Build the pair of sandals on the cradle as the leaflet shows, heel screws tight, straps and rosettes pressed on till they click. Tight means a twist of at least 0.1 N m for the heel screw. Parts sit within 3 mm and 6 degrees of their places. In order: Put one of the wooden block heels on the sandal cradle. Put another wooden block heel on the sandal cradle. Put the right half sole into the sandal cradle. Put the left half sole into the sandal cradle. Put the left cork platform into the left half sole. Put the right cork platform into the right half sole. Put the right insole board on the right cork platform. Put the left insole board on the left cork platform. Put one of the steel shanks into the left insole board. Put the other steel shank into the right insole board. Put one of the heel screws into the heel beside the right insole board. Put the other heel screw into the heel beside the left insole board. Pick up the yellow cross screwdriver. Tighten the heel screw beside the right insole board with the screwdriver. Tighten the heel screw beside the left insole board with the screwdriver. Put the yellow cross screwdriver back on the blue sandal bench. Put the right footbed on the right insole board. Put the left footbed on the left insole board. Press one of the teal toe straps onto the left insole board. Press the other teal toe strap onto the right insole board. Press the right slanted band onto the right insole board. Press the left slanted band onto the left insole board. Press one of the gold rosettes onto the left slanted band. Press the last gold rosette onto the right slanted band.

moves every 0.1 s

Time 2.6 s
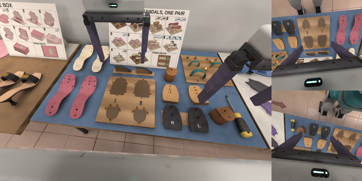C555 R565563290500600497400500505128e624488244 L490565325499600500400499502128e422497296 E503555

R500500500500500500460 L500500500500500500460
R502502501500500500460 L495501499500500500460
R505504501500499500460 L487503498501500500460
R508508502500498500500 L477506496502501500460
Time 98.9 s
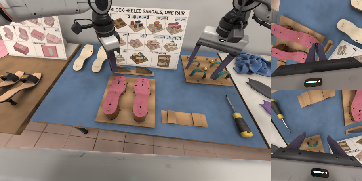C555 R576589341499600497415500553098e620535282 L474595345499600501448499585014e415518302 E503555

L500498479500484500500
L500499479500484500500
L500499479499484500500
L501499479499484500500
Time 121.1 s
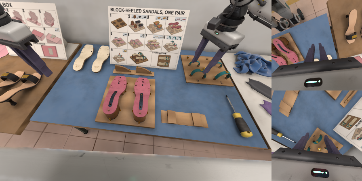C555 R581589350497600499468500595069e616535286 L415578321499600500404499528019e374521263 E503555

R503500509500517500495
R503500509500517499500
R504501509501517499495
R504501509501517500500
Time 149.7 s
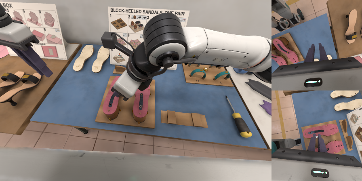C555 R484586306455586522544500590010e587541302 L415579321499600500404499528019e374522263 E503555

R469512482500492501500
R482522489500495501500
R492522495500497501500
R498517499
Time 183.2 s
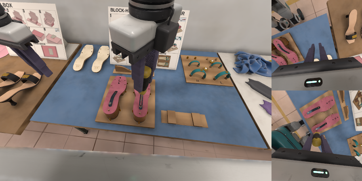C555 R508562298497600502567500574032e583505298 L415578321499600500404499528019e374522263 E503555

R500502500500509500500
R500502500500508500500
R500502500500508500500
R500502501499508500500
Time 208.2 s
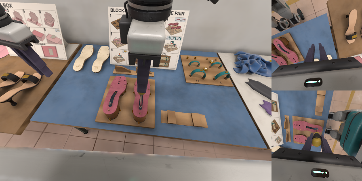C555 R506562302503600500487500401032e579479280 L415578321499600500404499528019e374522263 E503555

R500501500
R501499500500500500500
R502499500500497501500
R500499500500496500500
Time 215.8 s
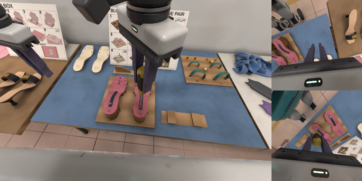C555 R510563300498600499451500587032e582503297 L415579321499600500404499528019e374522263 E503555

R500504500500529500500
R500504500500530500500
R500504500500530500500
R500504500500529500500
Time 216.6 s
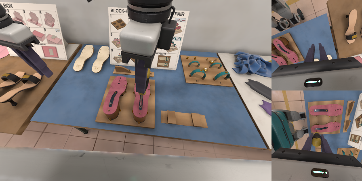C555 R509563299497600501535500594032e583497293 L415579321499600500404499528019e374522263 E503555

R500504500500529500500
R500504500500529500500
R500504500500529500500
R500504500500529500500
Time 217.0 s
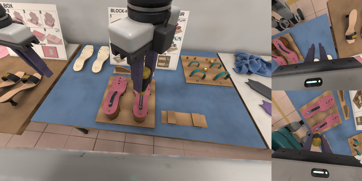C555 R508563298498600502571500570032e582494291 L415579321499600500404499528019e374522263 E503555

R501504500500529500500
R501504500500529500500
R501504500500529500500
R499504500500529499500
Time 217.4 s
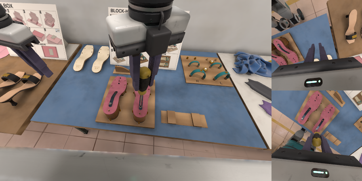C555 R507563298499600502594501533032e582490289 L415579321499600500404499528019e374522263 E503555

R499505500500529499500
R501504500500529500500
R501504500500529500500
R501504500500529500500
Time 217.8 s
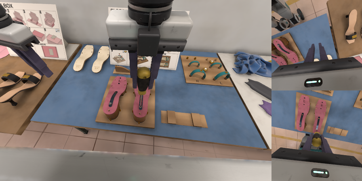C555 R507563299500600503600500491032e581487287 L415579321499600500404499528019e374522263 E503555

R499504500500529499500
R499505500500529499500
R501504500500529500500
R501504500500529500500
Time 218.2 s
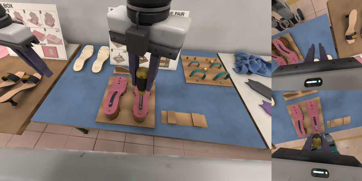C555 R506563299501600502586500450032e580483284 L415579321499600500404499528019e374522263 E503555

R501504500500529500500
R501505500500529500500
R501505500500529500500
R499504500500529499500
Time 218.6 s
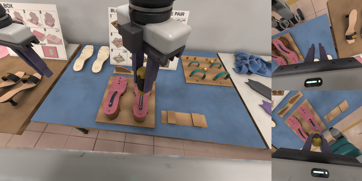C555 R506563300502600502557501418032e579479280 L415579321499600500404499528019e374522263 E503555

R499504500500529499500
R501504500500529500500
R501504500500528500500
R501505500500527500500
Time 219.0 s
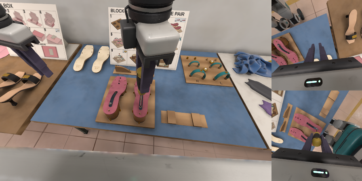C555 R506563301502600501518500402032e576475276 L415579321499600500404499528019e374522263 E503555

R501505499500527500500
R501502499500521500500
R501499499
R500499501499499499500
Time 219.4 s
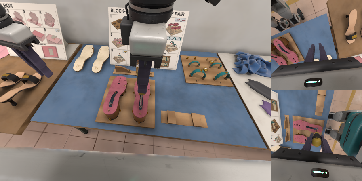C555 R507563301502600500490501401032e575473273 L415579321499600500404499528019e374522263 E503555

R499499501499495499500
R500499500500496500500
R501498499
R501497499
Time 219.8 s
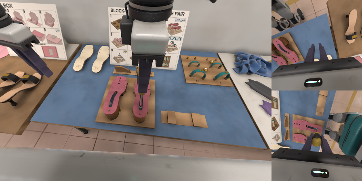C555 R507562301502600500495500400032e575473274 L415579321499600500404499528019e374522263 E503555

R500497500
hold
hold
hold
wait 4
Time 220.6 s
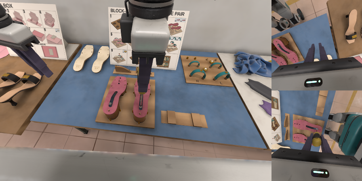C555 R507561301502600500495500400032e575473273 L415579321499600500404499528019e374522263 E503555

R500500500500491500500
R500500500500474500500
R500500500500460500500
R500500500500456500500
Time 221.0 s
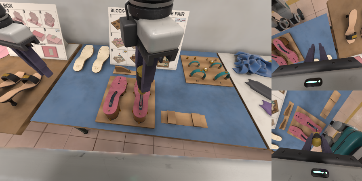C555 R506562300502600501538500407032e578476277 L415579321499600500404499528019e374522263 E503555

R500499500500456500500
R500499500500455500500
R500500500500455500500
R500500500500455500500
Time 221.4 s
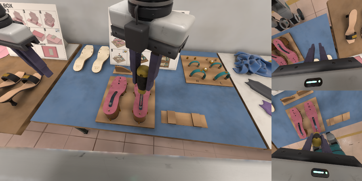C555 R506561299501600502587500451032e581483283 L415579321499600500404499528019e374522263 E503555

R501500500500455500500
R501500500500455500500
R500500500500455500500e501512509
R499500500500456500500
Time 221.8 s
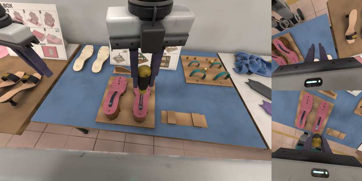C555 R507561299499600503598500518032e582489288 L415579321499600500404499528019e374522263 E503555

R500500499500456500500
R500500500500455500500
R500500500500455500500
R500500500500455500500
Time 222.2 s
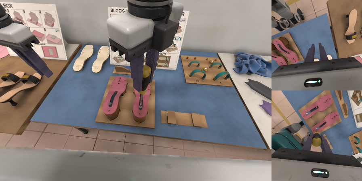C555 R508561298498600502566500576032e583496292 L415579321499600500404499528019e374522263 E503555

R500500500500455500500e500511507
R500500499500455500500
R501500500500455500500
R501500500500455500500
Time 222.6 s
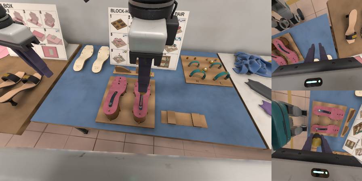C555 R510562299497600500503500600032e583501295 L415579321499600500404499528019e374522263 E503555

R499500500500455499500
R499500499500455499500
R500500501499455500500e498510505
R500500500500455500500
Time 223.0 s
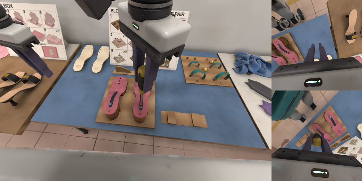C555 R510562300498600498439500579032e582507298 L415579321499600500404499528019e374522263 E503555

R500500500500455500500
R500500500500455500500e499502500
R500500500500455500500e500498499
R500499500500455500500
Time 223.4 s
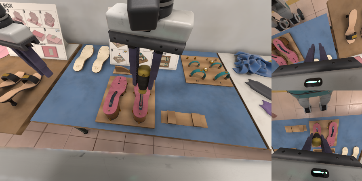C555 R510562301499600498403500523032e582509299 L415579321499600500404499528019e374522263 E503555

R500500500500464500500e499501501
R500501501500482500500
R500500500500495500500
R500499500
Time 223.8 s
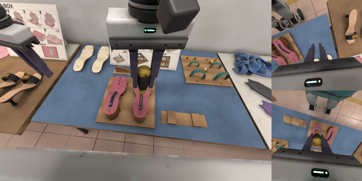C555 R509562302500600497400500498032e582509299 L415579321499600500404499528019e374522263 E503555

hold
hold
hold
hold
hold
hold
R499500500
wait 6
R500500501
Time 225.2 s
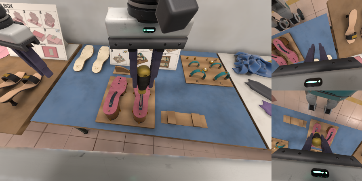C555 R509562302500600497400500499032e581509299 L415579321499600500404499528019e374522263 E503555

R500501501
R500502500
R500503500
R500503500
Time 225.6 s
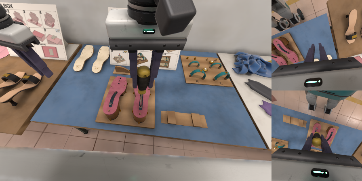C555 R509563302500600497400500499032e582510299 L415579321499600500404499528019e374522263 E503555

R500502500
R500502500
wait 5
R500503500
hold
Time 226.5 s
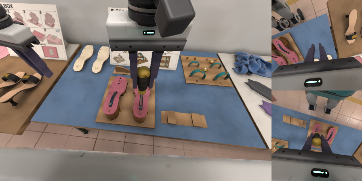C555 R509563302500600497400500499032e582510300 L415579321499600500404499528019e374522263 E503555

hold
R500504500
R500504500500505500500
R500504500500516500500
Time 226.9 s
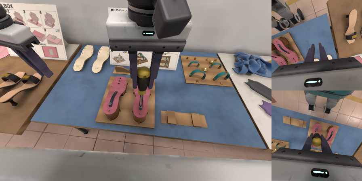C555 R509563302500600498400500505032e582510300 L415579321499600500404499528019e374522263 E503555

R500503500500525500500
R500504500500529500500
R499504500500529500500
R499504500500529500500
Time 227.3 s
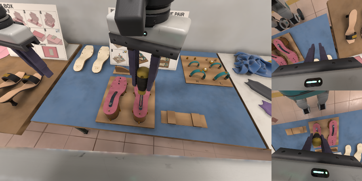C555 R509563301499600498411500545032e582507299 L415579321499600500404499528019e374522263 E503555

R500504500500529500500
R501504500500529501500
R501504500500529501500
R500504500500529500500
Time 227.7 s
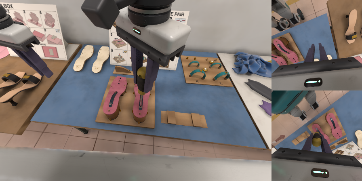C555 R510563300498600498438500579032e582505297 L415579321499600500404499528019e373522263 E503555

R500504500500529500500
R500504500500529500500
R500504500500529500500
R500504500500529500500
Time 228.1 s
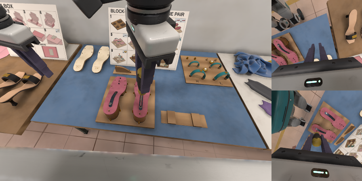C555 R510563300498600499477500597032e582502296 L415579321499600500404499528019e374522263 E503555

R500504500500529500500
R500504500500529500500
R500504500500529500500
R500504500500529500500
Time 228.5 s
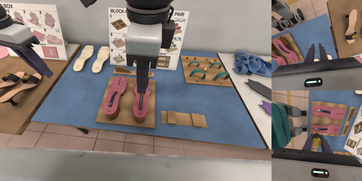C555 R509563299498600500520500598032e582499294 L415579321499600500404499528019e374522263 E503555

R500504500500529500500
R500504500500529500500
R500504500500529500500
R500504500500529500500
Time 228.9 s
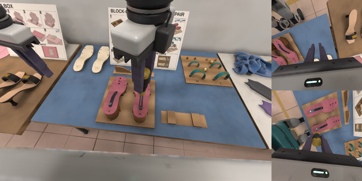C555 R508563299498600501560500580032e582496293 L415579321499600500404499528019e374522263 E503555

R500504500500529500500
R500504500500529500500
R500504500500529500500
R500504500500529500500
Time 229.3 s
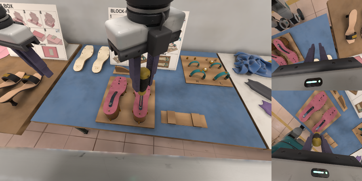C555 R507563298499600502588500548032e582492291 L415579321499600500404499528019e374522263 E503555

R500504500500529500500
R500504500500529500500
R500504500500529500500
R500504500500529500500
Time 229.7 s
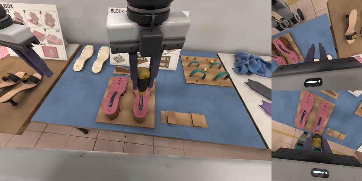C555 R507563299500600502600500506032e581489288 L415579321499600500404499528019e374522263 E503555

R500504500500529500500
R500504500500529500500
R500504500500529500500
R500504500500529500500
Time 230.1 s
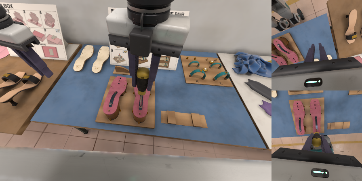C555 R506563299501600502593500464032e581485285 L415579321499600500404499528019e374522263 E503555

R501504500500529500500
R501504500500529500500
R501505500500529500500
R499504500500529499500
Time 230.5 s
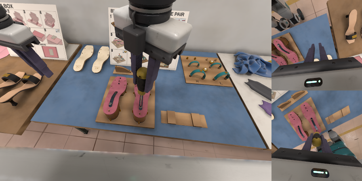C555 R506563300501600502569500428032e580482282 L415579321499600500404499528019e374522263 E503555

R499504500500529499500
R501504500500529500500
R501504500500529500500
R501504500500529500500
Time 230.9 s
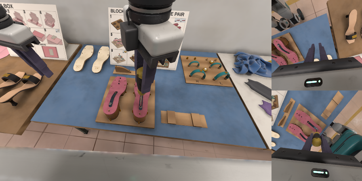C555 R506563301502600501532500405032e578478279 L415579321499600500404499528019e373522263 E503555

R499504500500529499500
R499505499500529499500
R501502499500523500500
R501499499500510500500
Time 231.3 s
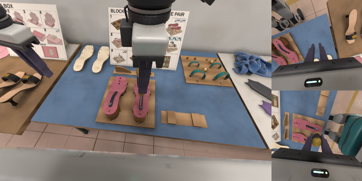C555 R506563301502600500497500400032e575474275 L415579321499600500404499528019e374522263 E503555

R501499499500499500500
R500499499500495500500
R500499500
R500498500
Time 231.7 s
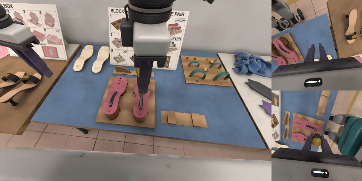C555 R506563301502600500501500400032e576474274 L415579321499600500404499528019e374522263 E503555

R500498499500499500500
R500497500500499500500
hold
hold
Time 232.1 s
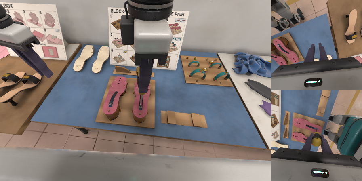C555 R506562301502600500502500400032e576474274 L415579321499600500404499528019e374522263 E503555

hold
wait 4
R500500500500491500500
R500500500500473500500
R500500500500460500500
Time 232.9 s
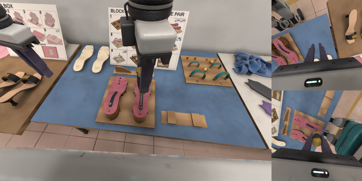C555 R506562301503600501521500402032e577476276 L415579321499600500404499528019e374522263 E503555

R500500500500456500500
R500499500500456500500
R500499500500456500500
R500500500500455500500
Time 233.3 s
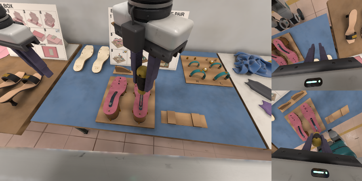C555 R506562300502600502577500436032e580482283 L415579321499600500404499528019e374522263 E503555

R500500500500455500500
R500500500500455500500
R500500500500455500500
R500500499500455500500e502512509
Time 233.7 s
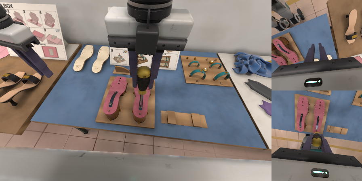C555 R507562299500600503600500499032e582489288 L415579321499600500404499528019e374522263 E503555

R500500499500455500500
R500500500500455500500
R500500501499455500500
R500500501499456500500
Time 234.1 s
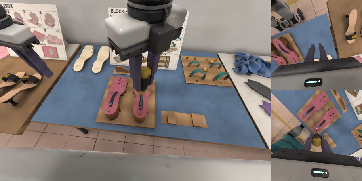C555 R508562298498600502578500563032e582495292 L415579321499600500404499528019e374522263 E503555

R500500500500456500500e500511506
R500500500500455500500
R500500500500455500500
R500500500500455500500
